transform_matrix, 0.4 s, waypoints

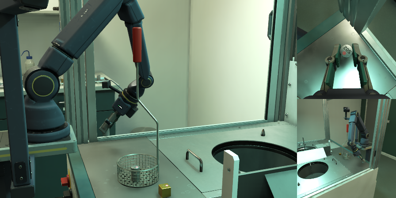R 316 209 79, -51 36 -78, 58 82 0, 24. Camera 107 -867 425, 31 92 -22, 95 -32 0
matrix: -0.637 0.578 -0.510 0.316 0.450 0.816 0.363 0.209 0.626 0.002 -0.780 0.079; gripper: 0.024

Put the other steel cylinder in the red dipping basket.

matrix: -0.761 0.197 -0.618 0.349 0.151 0.980 0.126 0.162 0.631 0.003 -0.776 0.102; gripper: 0.000
